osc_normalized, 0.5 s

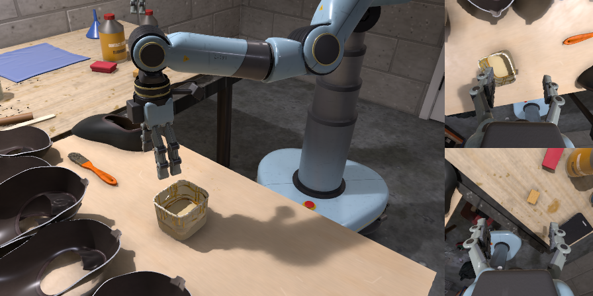R 630 -241 258, 8 0 -100, 0 -100 0, 104. L 550 461 133, 1 3 -100, 45 -89 -2, 88. Camera 490 1099 583, -9 -83 -55, -100 10 2

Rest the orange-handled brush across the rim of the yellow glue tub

[0.006, 0.005, 0.003, -0.002, -0.145, -0.001, -1.00, 0.250, -0.254, 0.158, 0.037, -0.028, -0.584, -0.43]
